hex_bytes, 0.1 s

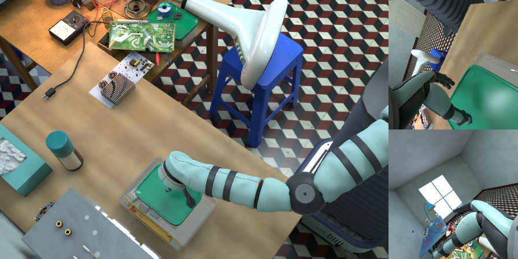R 222 674 809, -99 12 -3, -3 -3 100, 81, tips 13 -10 103, 18 89 104, 3 89 105. L -83 1093 395, -45 89 -8, -59 -36 -72, 69, tips 13 1 105, 18 -80 105, 4 -80 105. Camera 1254, -3 89 45, 100 4 0

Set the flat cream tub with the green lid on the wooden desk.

8008008008008008000008008008008008008008008008008177D78517FE8077F4258800800800800800800800800800
